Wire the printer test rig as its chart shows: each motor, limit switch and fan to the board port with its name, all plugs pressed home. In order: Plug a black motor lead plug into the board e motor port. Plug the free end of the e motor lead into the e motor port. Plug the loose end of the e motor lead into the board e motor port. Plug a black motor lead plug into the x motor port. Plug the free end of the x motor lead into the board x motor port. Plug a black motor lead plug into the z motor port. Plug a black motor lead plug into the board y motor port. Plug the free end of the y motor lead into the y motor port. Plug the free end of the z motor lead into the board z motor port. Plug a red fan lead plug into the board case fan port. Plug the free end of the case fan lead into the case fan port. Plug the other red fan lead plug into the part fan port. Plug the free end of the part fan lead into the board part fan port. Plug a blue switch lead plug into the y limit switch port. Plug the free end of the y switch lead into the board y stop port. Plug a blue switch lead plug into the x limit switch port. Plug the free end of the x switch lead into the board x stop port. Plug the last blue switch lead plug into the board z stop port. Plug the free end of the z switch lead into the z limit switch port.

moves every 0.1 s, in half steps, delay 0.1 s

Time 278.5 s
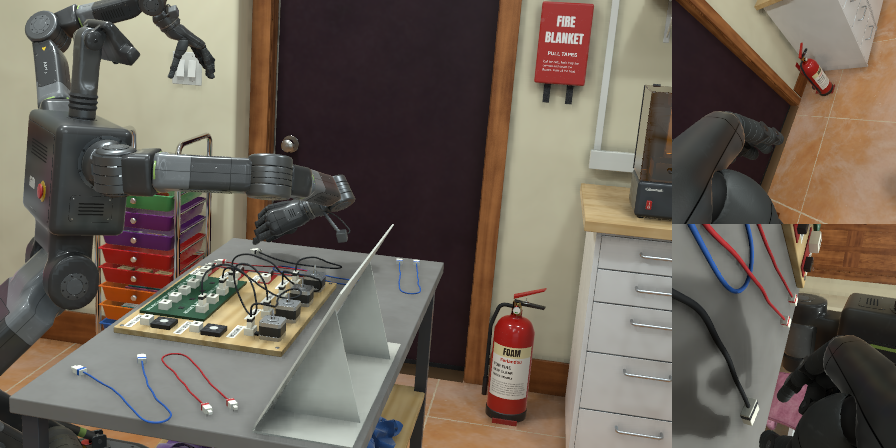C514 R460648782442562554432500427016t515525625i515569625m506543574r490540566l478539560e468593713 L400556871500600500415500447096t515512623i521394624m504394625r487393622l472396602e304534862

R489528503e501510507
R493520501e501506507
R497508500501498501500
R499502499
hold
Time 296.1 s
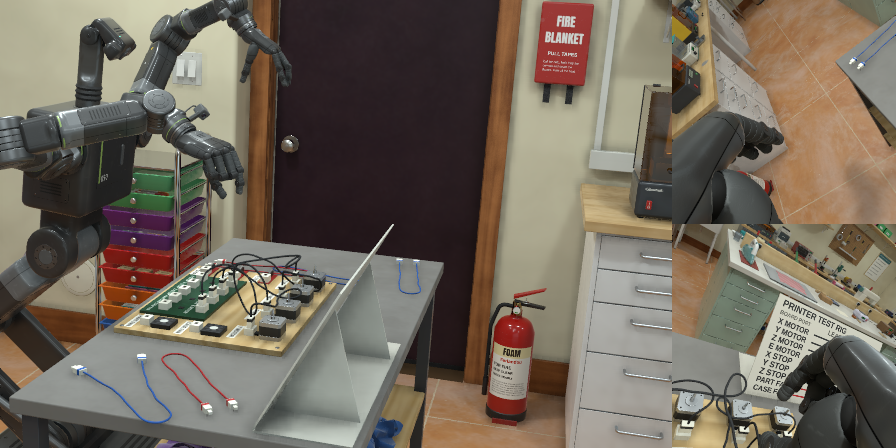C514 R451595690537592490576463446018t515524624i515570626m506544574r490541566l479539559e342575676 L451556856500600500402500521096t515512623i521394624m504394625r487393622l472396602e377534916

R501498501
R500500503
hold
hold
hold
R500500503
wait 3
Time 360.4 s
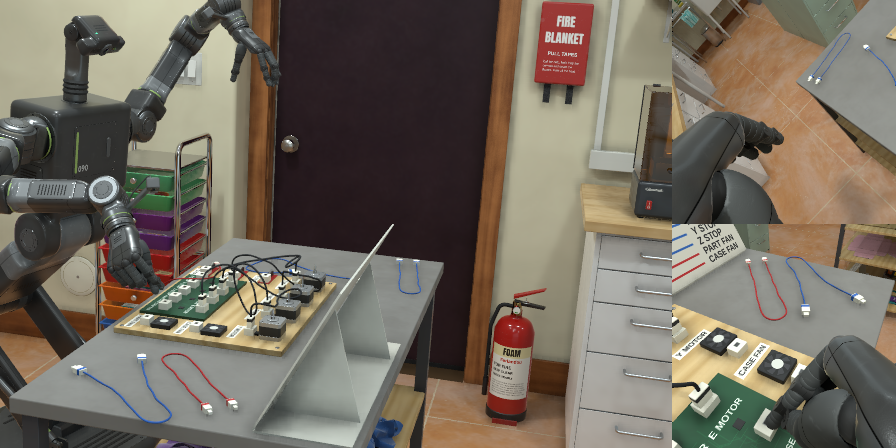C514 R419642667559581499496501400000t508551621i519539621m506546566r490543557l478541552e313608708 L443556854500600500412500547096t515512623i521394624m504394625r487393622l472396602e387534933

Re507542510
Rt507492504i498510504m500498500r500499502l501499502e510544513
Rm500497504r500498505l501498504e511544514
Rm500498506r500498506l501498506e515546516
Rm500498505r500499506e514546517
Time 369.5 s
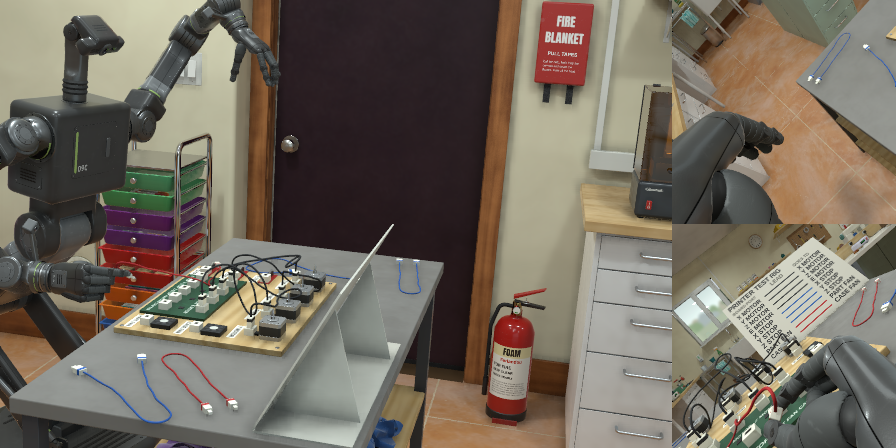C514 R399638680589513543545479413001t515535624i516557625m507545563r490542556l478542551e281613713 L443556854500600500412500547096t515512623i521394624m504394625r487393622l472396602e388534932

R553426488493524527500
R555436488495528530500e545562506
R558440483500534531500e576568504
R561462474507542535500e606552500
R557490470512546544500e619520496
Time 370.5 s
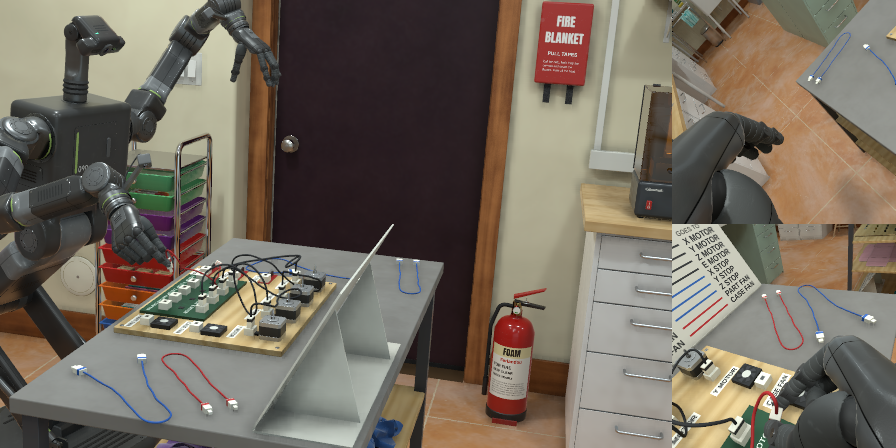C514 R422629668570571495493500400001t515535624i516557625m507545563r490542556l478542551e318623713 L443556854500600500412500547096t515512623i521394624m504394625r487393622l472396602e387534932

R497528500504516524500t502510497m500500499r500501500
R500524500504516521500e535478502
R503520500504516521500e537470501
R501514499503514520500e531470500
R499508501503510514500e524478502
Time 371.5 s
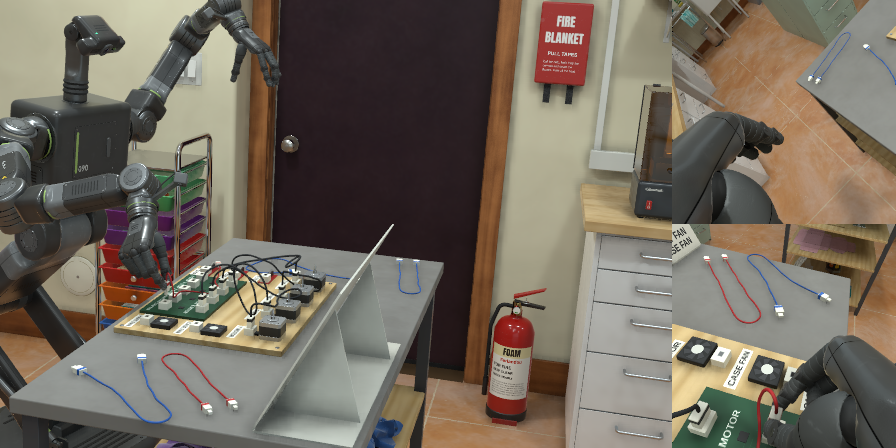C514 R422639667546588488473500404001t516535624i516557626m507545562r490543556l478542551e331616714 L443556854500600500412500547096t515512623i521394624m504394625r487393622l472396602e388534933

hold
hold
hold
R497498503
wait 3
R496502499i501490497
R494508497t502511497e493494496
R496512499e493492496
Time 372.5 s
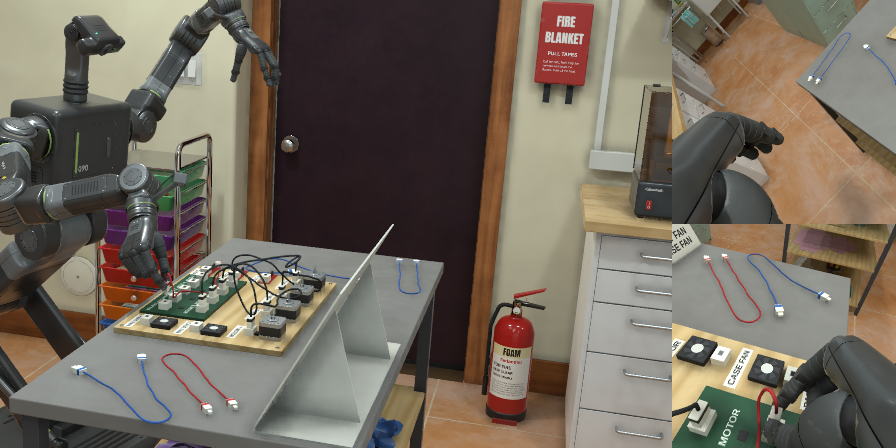C514 R422639667546588488473500404001t516535624i516557626m507545562r490543556l478542551e331616714 L443556854500600500412500547096t515512623i521394624m504394625r487393622l472396602e387534932

R497510500e496492496
R500508503
R499508501
hold
R499502501
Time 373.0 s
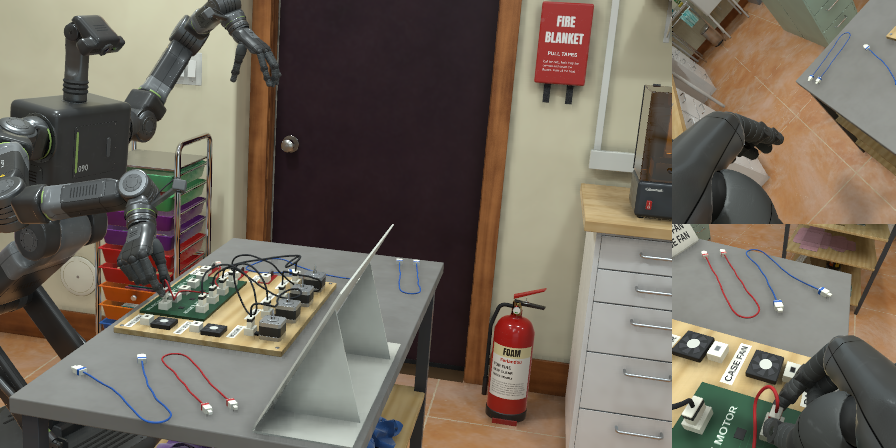C514 R421642667546588488473500404001t516536624i516558626m507545562r490543556l478542551e329615713 L443556854500600500412500547096t515512623i521394624m504394625r487393622l472396602e387533932

hold
hold
R500504503494494503500t500515495i503483494m500500501l500500501
R500506503490486507500t501520492i504478491
R500510503t501521492
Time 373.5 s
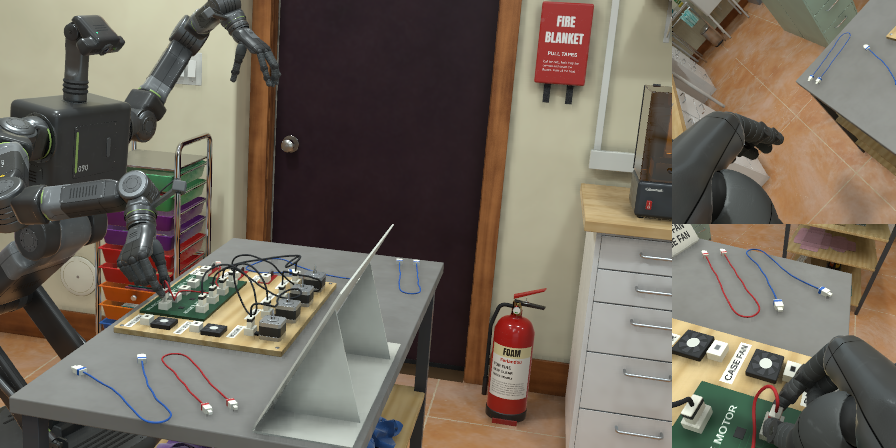C514 R421642667546588487474499403001t517536624i516558626m507545562r490543556l478542551e329616713 L443556854500600500412500547096t515512623i521394624m504394625r487393622l472396602e387533933

R499514501497496503500i504478490
R499518501l500500499
R499520501
hold
hold
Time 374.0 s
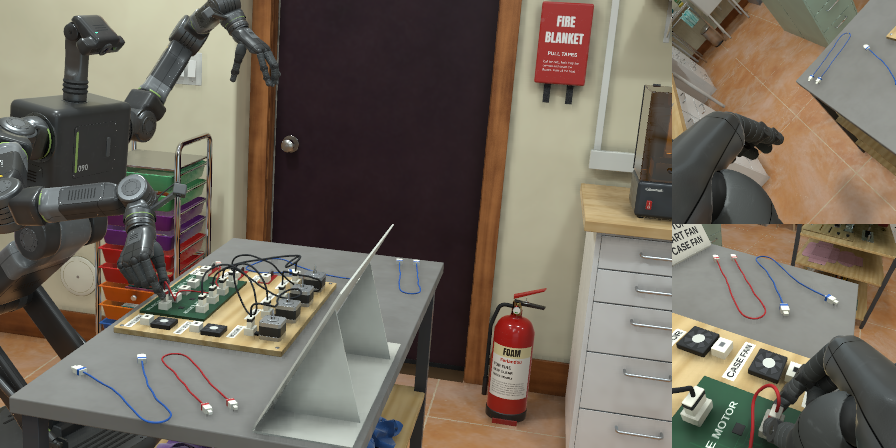C514 R421644667545588486479495402000t517536624i516557626m507545563r490543556l478542551e328616713 L443556855500600500412500547096t515512623i521394624m504394625r487393622l472396602e387533933

R500508500
R499504501
R499502501t499521492m500500499
R499500501
hold
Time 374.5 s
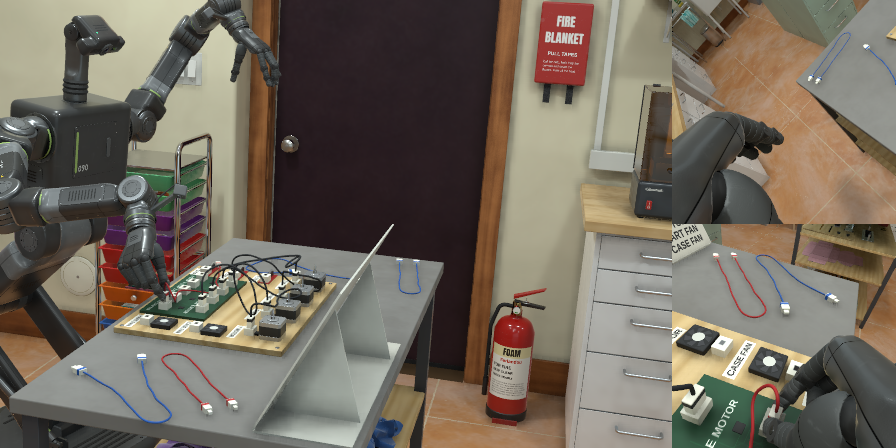C514 R421644667545588486479495402000t517536624i516557625m507545563r490543556l478542551e328616713 L443556854500600500412500547096t515512623i521394624m504394625r487393622l472396602e388534933

R499500501
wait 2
R499498501t500511496i502489496
R499496501t501500500i500499500
Rt500499500i500501500
R497492503t500499500i500501500
R493476504496494501500t500498500i500502500
R489454505491484506500t500498500i500502500
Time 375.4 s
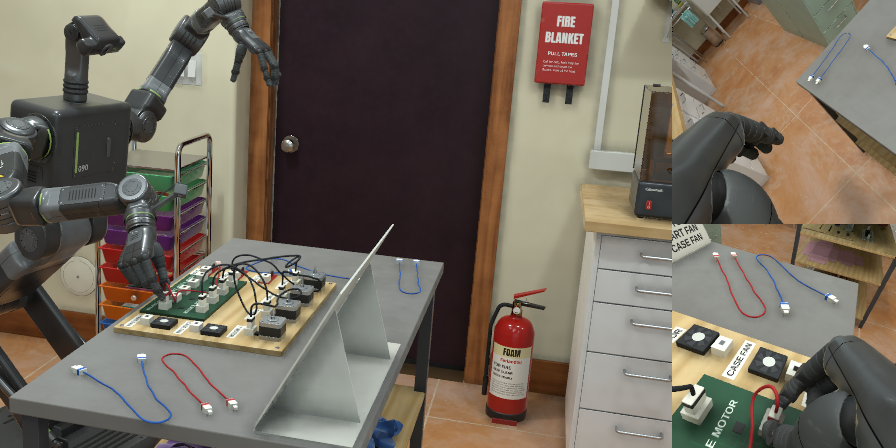C514 R421643667544589486479495402004t516534625i516559626m507545562r490543556l478542551e328616713 L443556854500600500412500547096t515512623i521394624m504394625r487393622l472396602e387533932

R484430512483466511500t499494500i499507499m500499504r500500503l501499503
R483416520477452517500r500499504
R484412529474442519500i499505500m500499508r500497505l501498506
R485410537474440519500m500500505r500498506l500499503
R484406544476442518500m500500504r500500504l501498503
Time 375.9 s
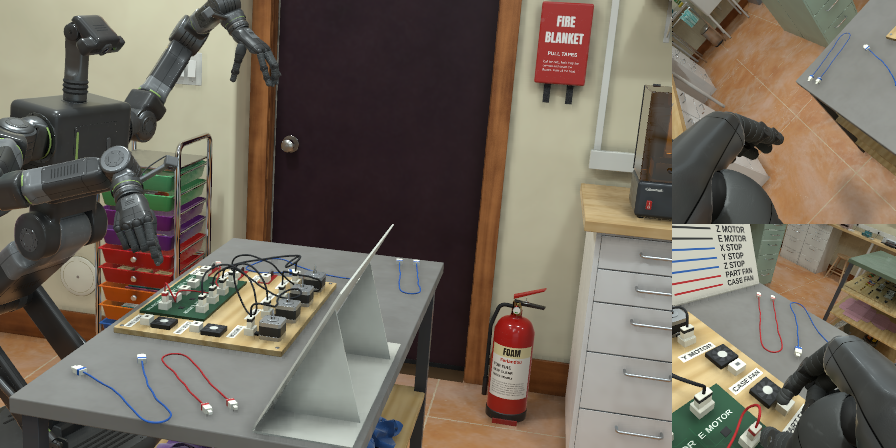C514 R417625672538591485517478404012t516528625i515567625m507544568r490541561l478540555e319609709 L443556854500600500412500547096t515512623i521394624m504394625r487393622l472396602e387533933

R484400549480446517500i500499500m500500502r500501503l501499503
R484392552483448517500m499500502r500500502
R484394552484452515500m499500502
R485414542489462511500m500500502r500499501l500500501
R488442528493474507500m500500502r500500501l500500501
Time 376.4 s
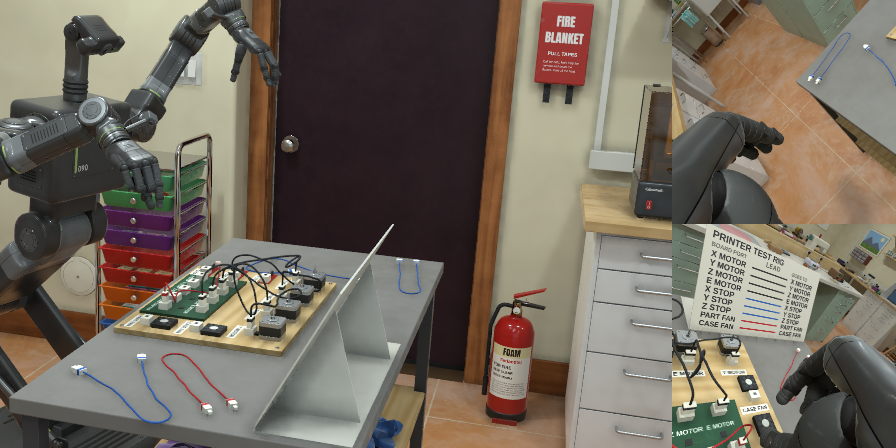C514 R413600684531594485560468427012t516528625i515566626m506544572r490540565l479539559e312599707 L443556854500600500412500547096t515512623i521394624m504394625r487393622l472396602e387533932

R496470513496488504500m500500502r500500501
R499488504499496501500
hold
hold
hold
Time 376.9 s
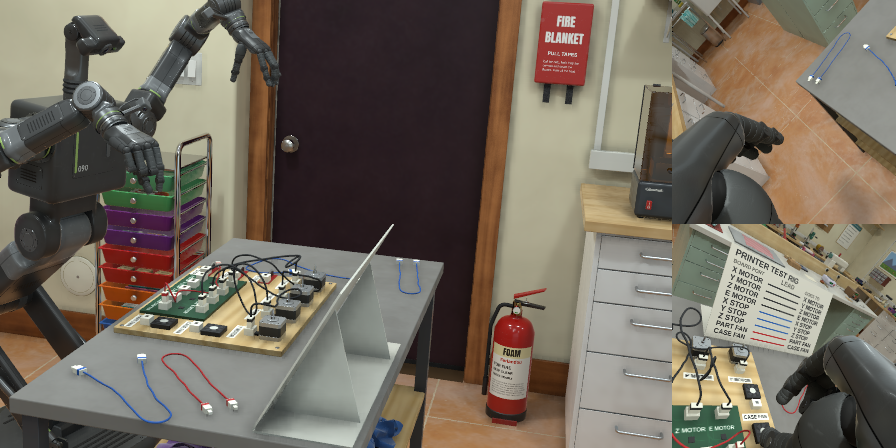C514 R412595686530594486567468433012t516528625i515566626m506543574r490540566l479539559e312596707 L443556854500600500412500547096t515512623i521394624m504394625r487393622l472396602e387533932

B503499500
B512496500
B526493500
B539489500
B550486500
B556485500
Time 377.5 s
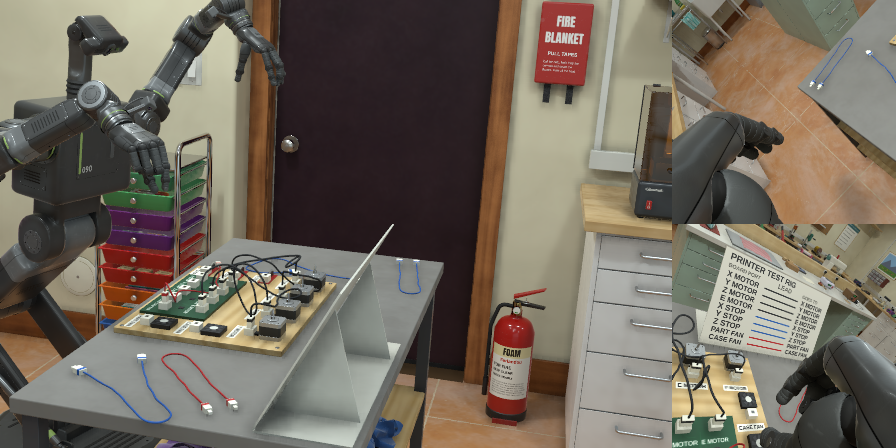C514 R418594680531594485567468433012t516528625i515566626m506543574r490540566l479539559e319596701 L449556849501600499412501547096t515512623i521394624m504394625r487393622l472396602e395533926

B559484500
B557484500
B552486500
B545488500
B533491500
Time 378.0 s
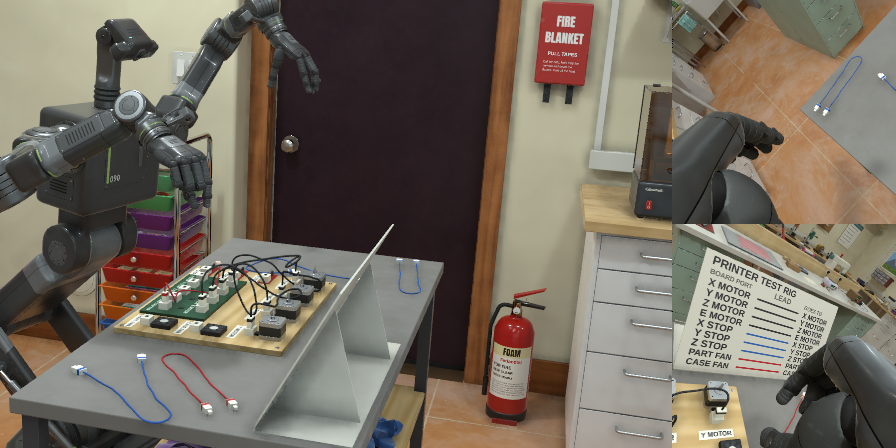C514 R441595658530594486567469433012t516528625i515566626m506544574r490540566l479539559e341596680 L472556826500600500412500547096t515512623i521394624m504394625r487393622l472396602e416533905

B519494500
hold
hold
hold
hold
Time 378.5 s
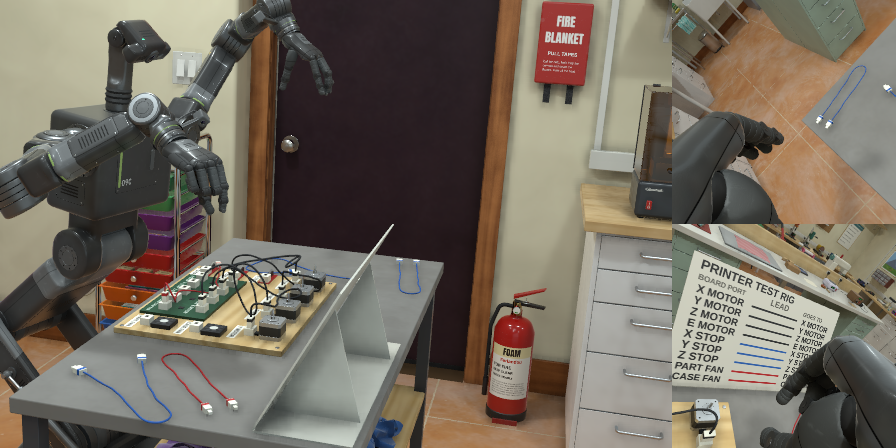C514 R448595652530594486567468433012t516528625i515566626m506544574r490540566l479539559e347596673 L478556820500600500412500547096t515512623i521394624m504394625r487393622l472396602e423534899

hold
hold
hold
hold
hold
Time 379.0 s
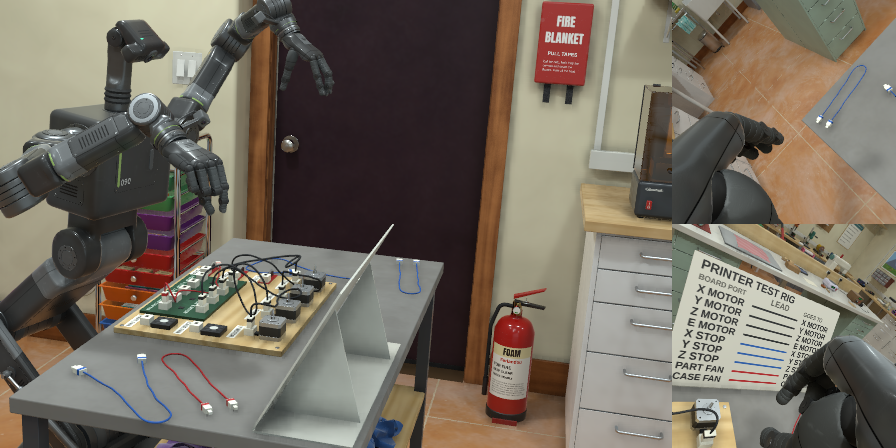C514 R448595652530594486567469433012t516528625i515566626m506544574r490540566l479539559e348596673 L479556820500600500412500547096t515512623i521394624m504394625r487393622l472396602e423533898

hold
R490502521500504500500t499501500
R479506545503508500500
R466512580506514500500
R457514605508520500500
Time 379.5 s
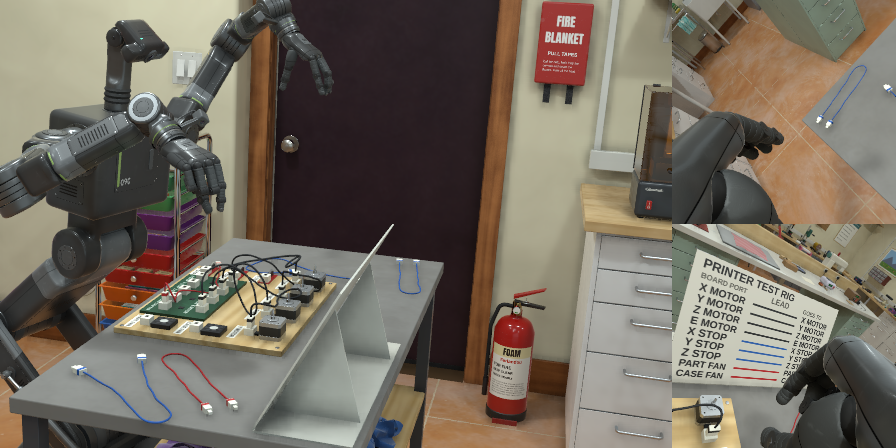C514 R446596656530594485565469431012t515528625i515566626m506544574r490540566l479539559e347596673 L479556820500600500412500547096t515512623i521394624m504394625r487393622l472396602e423533898

R454520622511526500500
R457522625513532502500
R464524627513534502500e556482507
R471522623513536502500e569460511
R477520611513534504500e563430514
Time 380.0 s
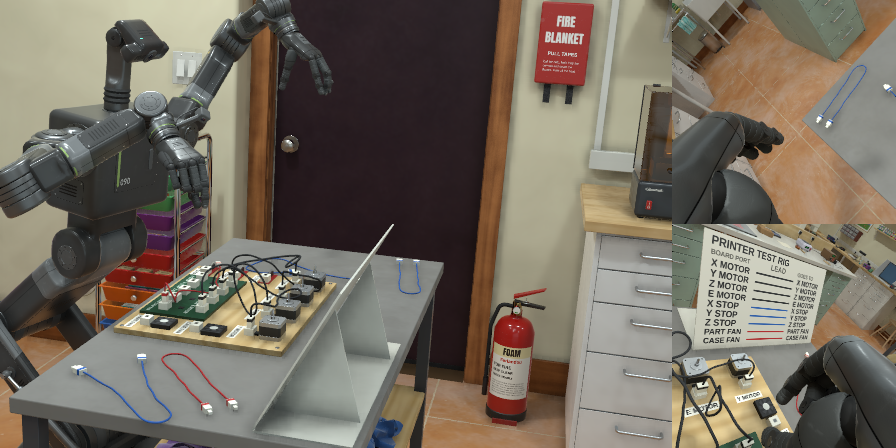C514 R436601685527595487547475415011t515529625i515566626m506544574r490540566l479539559e351596673 L479556820500600500412500547096t515512623i521394624m504394625r487393622l472396602e423533898

R483518597511530503500e552398522
R484518593511530503500e548380532 Le499500501
R484524599513536504500e563374551
R484528607515544504500e582378573
R487530610515552504500e593398585
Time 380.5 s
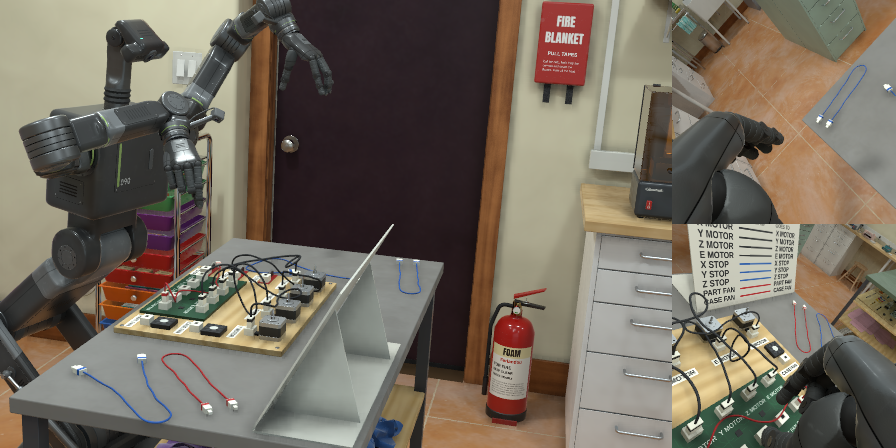C514 R431608711523597490521485403011t515529625i515566626m506544574r490540566l479539559e366572680 L479556820500600500412500547096t515512623i521394624m504394625r487393622l472396602e423533898

R491532609515556504500e595418595
R497538603515558504500e587432602
R501542593515560504500e572438606
R506546584517564506500e565456601
R513548571517568506500e562492579
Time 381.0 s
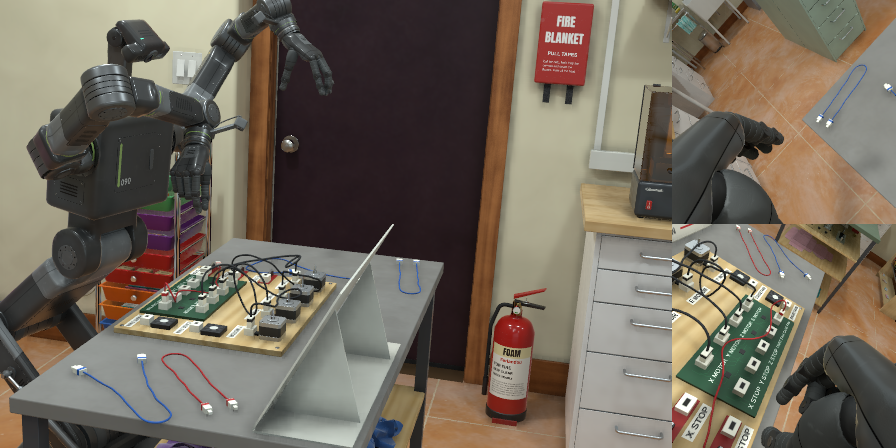C514 R429617737515598492473496404011t515529625i515566626m506544574r490540566l479539559e387550704 L479556821500600500412500547096t515512623i521394624m504394625r487393622l472396602e423533898

R518552555515570507500e561526552
R521556541515572507500e556544532
R522560529513572507500
R524560519510570507500
R520558509510564507500
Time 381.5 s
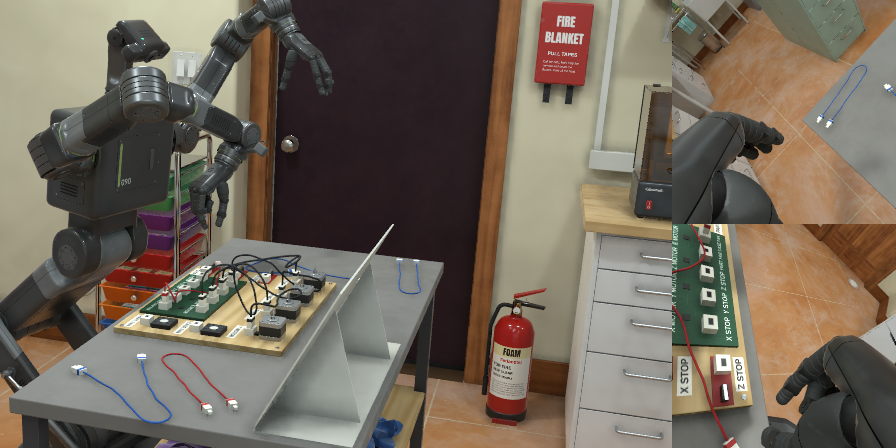C514 R433631751506600497422502437011t515529625i515566626m506544574r490540566l479539559e402555718 L479556821500600500412500547096t515512623i521394624m504394625r487393622l472396602e423533898

R514548500507552507500e519554485
R506534497504538504500e510544482
R501524499501524501500e506528489
hold
hold
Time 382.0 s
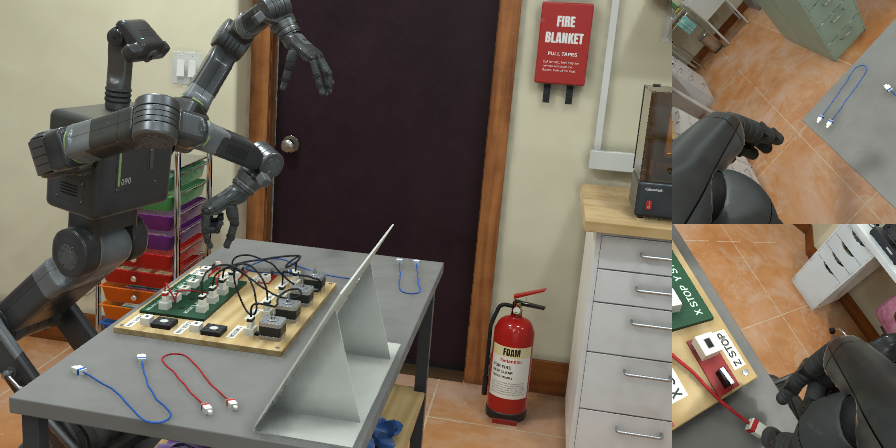C514 R437642752500600500403500475011t515529625i515566626m506544574r490540566l479539559e407567716 L479556820500600500412500547096t515512623i521394624m504394625r487393622l472396602e423533898

hold
R499498499
hold
R499508499
R497522500
R497536503
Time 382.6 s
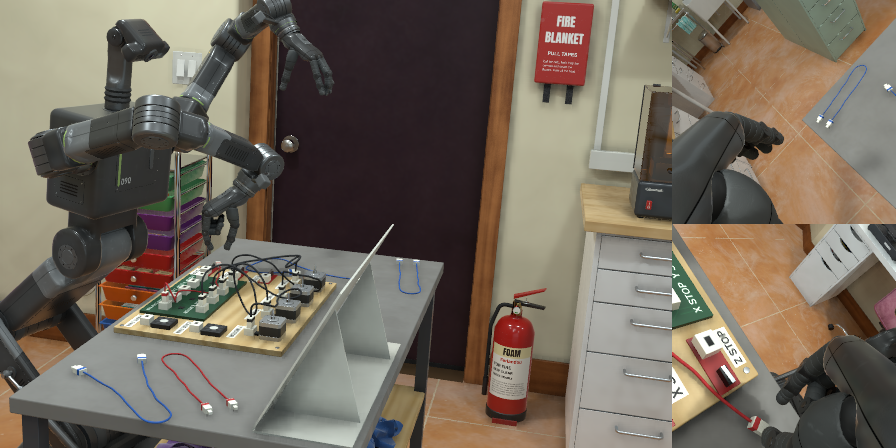C514 R437643752500600500403500476011t515529625i515566626m506544574r490540566l479539559e407568716 L479556821500600500412500547096t515512623i521394624m504394625r487393622l472396602e423533898

R497542503503500500500
R499540501
R499528499t500501500i500498500
R499514499t500505500i500494500
hold
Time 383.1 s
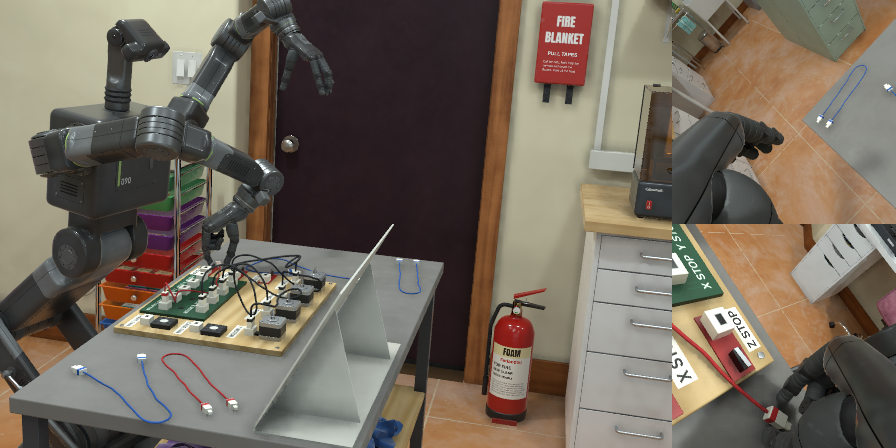C514 R437653753500600501403500476011t515529625i515566626m506544574r490540566l479539559e409573716 L479556821500600500412500547096t515512623i521394624m504394625r487393622l472396602e423533898

Rt500505500i501493500
Rt500505500i501491499
R500504500t500505500i501491499
Rt500505500i501490499
Rt500503499i501494498
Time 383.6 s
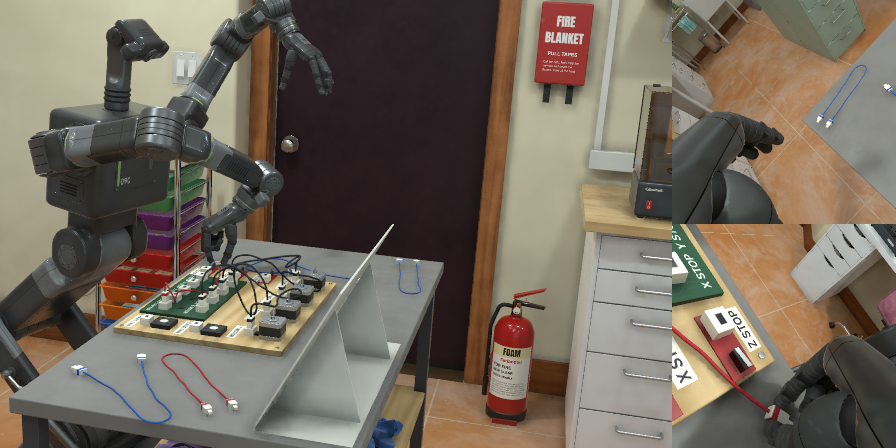C514 R437653753499600501403500476002t515535625i515560626m506544574r490540566l479539559e409574716 L479556821500600500412500547096t515512623i521394624m504394625r487393622l472396602e423533898

Rt501506498i502491497m500500498r500500498l500501498
Rt501506497m500500497r500500497l501500497
Rt501509497i502490497
R499488499m500500497r500500497l501500498
R499464499
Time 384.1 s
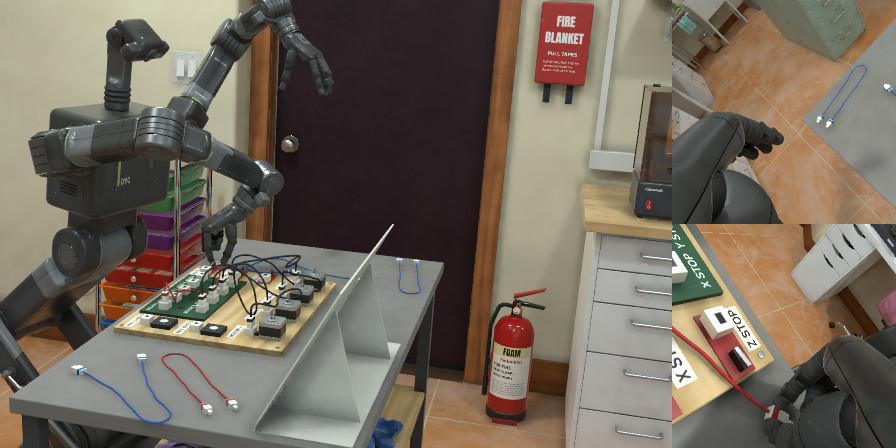C514 R437653753499600501403500476000t515536624i516559626m506544572r490540564l479539557e410574716 L479556821500600500412500547096t515512623i521394624m504394625r487393622l472396602e423533898

R499436499500514500500t501508498m500500497r500500497l500501498
R499420501500538500500
R497432503500564500500m500500497r500501498l500501498e475464483
R497456506500580500500
R501478507500590500500
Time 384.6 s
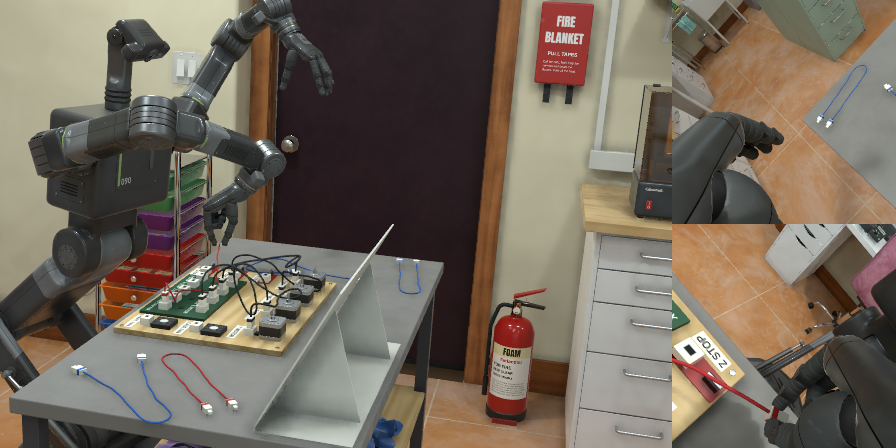C514 R437639753500600501400500499000t515536625i516558626m506544568r490540560l479540554e405566713 L479556821500600500412500547096t515512623i521394624m504394625r487393622l472396602e423533898

R501488507500590500500
R501498507501590501500
R500502508501592501500
R500510508500592500500e453488457
R498516507500590500500e448480461
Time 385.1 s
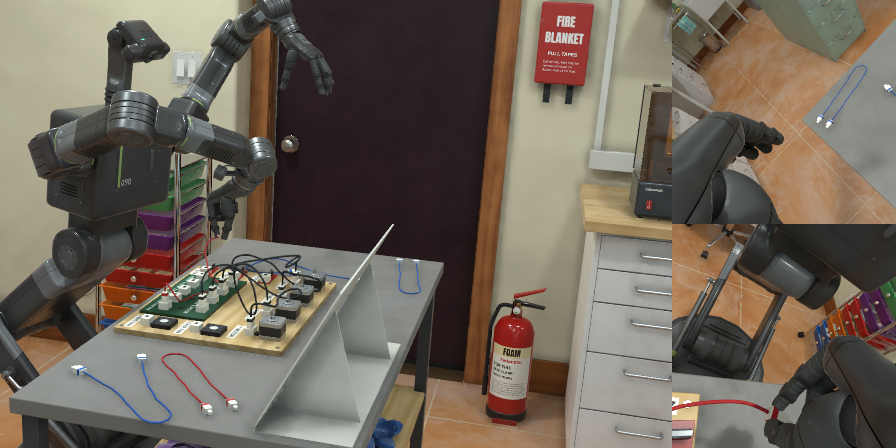C514 R438636755500600501424499565000t515536625i516558626m506544567r490541560l479540554e396564703 L479556820500600500412500547096t515512623i521394624m504394625r487393622l472396602e423534898

R499540504501576499500
R499570504501552499500
R499578501501528499500
R499560501
R496532499502502487500
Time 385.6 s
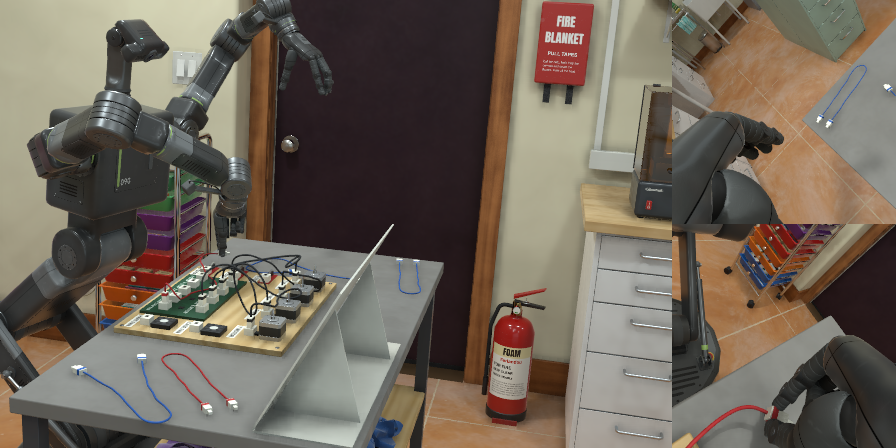C514 R438649757500600501478499598000t515536625i516558626m506544567r490541560l479540554e390566696 L479556821500600500412500547096t515512623i521394624m504394625r487393622l472396602e423533898

R492514500506500472500
R489504497509500455500
R487506496511500445500
R489506494512500441500t502509498i500493498r500501499
R489508494514500439500
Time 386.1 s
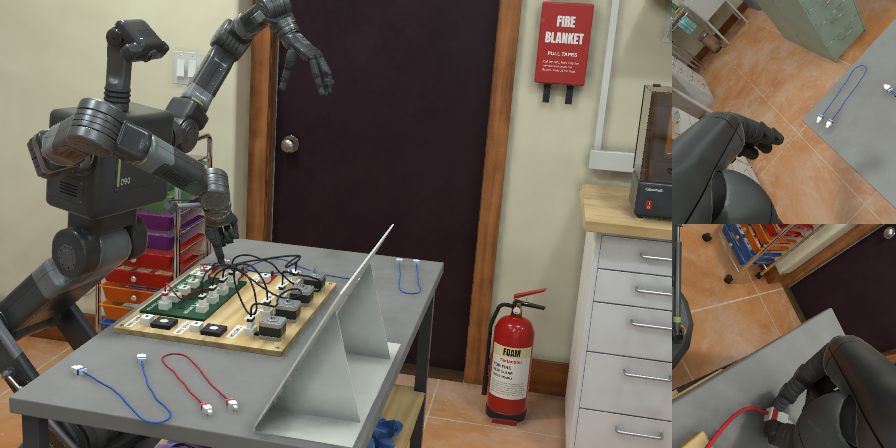C514 R437653757526596506480500598000t515535625i517557626m506544567r490541560l479540554e381568689 L479556821500600500412500547096t515512623i521394624m504394625r487393622l472396602e423533898

R490510496512500441500
R492512497512500438500
R492510497511498445500
R493508498509498458500
R496506499505500473500
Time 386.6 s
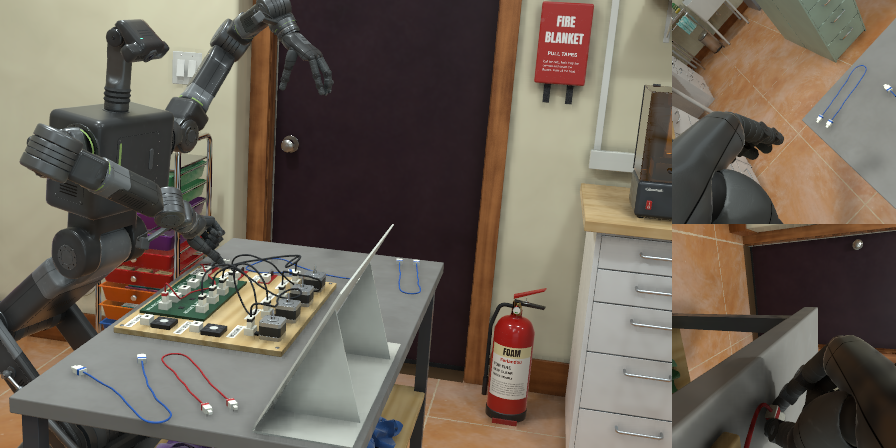C514 R437653756570570515479499598000t515537625i516557626m506544567r490542559l479540554e363582677 L479556821500600500412500547096t515512623i521394624m504394625r487393622l472396602e423533898

hold
hold
R500498500
R497484497t503512496i502488496m500500499r500500499l500500499
R493464493t503513496i502487496m500501498r499501498l500501498
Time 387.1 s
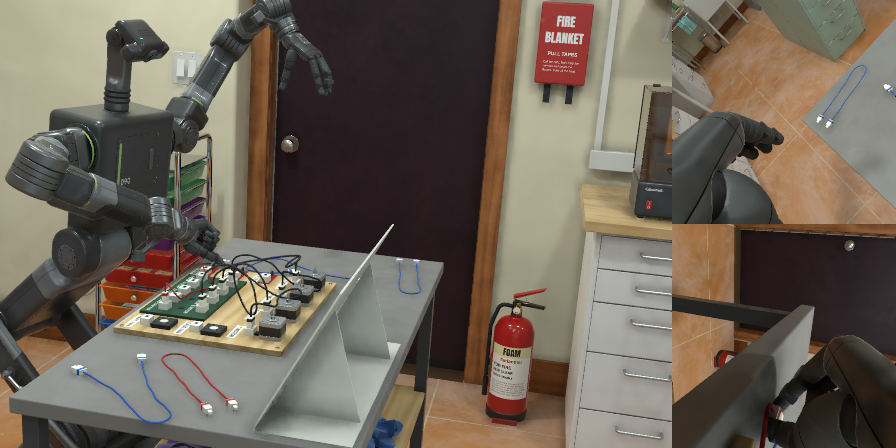C514 R437653756577561516480500598000t515536625i516558626m506544567r490542559l479540554e358588675 L479556821500600500412500547096t515512623i521394624m504394625r487393622l472396602e423533898

R488434479499500499500m500500497
R485412464494496497500t501513496m500501497r500501498
R484402449482488495500
R483406439469480497500l500500499
R486414433456474495500
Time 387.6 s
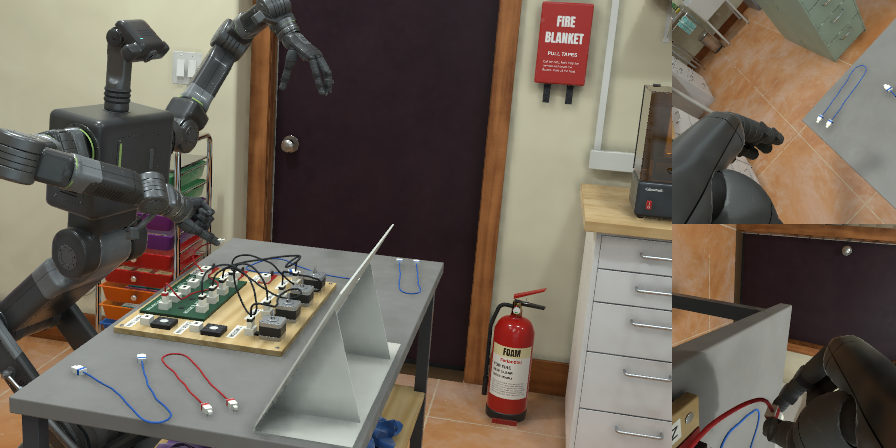C514 R434637750578561516476505597000t516536625i516558626m506545563r490543557l478541552e346580674 L479556820500600500412500547096t515512623i521394624m504394625r487393622l472396602e423533898

R487424432451468495500
R487432432445464495500
R487436429439462495500
R487442432436460495500
R487448432434458498500
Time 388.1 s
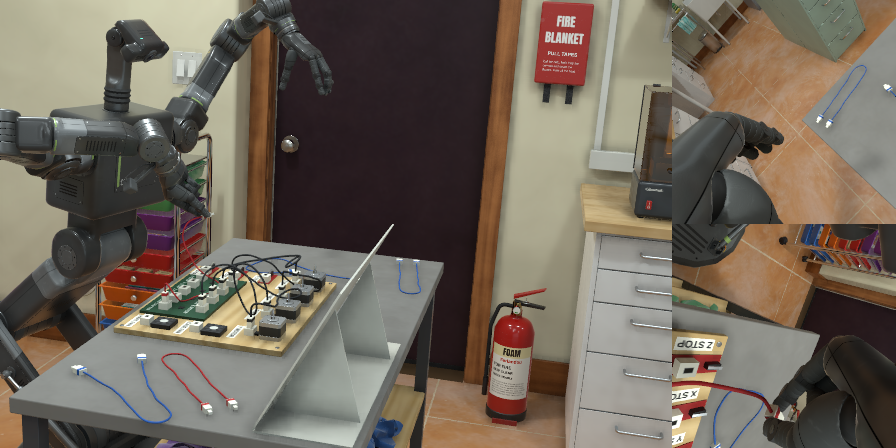C514 R430618732577562511453545576000t516536625i516558626m506545563r490543556l478541551e338571677 L479556820500600500412500547096t515512623i521394624m504394625r487393622l472396602e423533898

R488452433435458499500e507452518
R491456433434458500500
R491458433434456500500
R493462432432454502500
R494464431432454502500
